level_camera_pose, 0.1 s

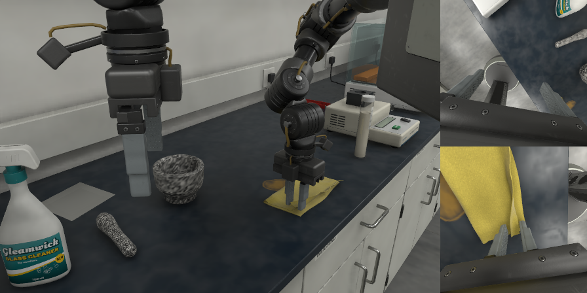R 177 470 752, 0 100 0, 72 0 -70, 24. L -89 186 396, 0 100 0, -4 0 100, 110. Camera 1293, -1 39 92, 100 1 0
R544617438500600500572500430024 L478547349500600500496500600110

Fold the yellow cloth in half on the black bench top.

hold
